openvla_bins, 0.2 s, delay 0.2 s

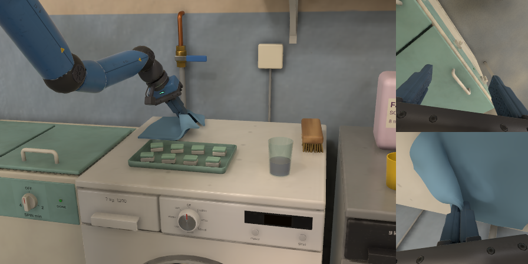R -52 -62 1451, 50 68 53, -86 33 40, 5. L -750 -103 1276, 3 95 32, -87 19 -46, 94. Camera 498, -3 -95 -32

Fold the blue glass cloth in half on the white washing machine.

112 132 134 120 134 108 17 128 128 128 128 128 128 255
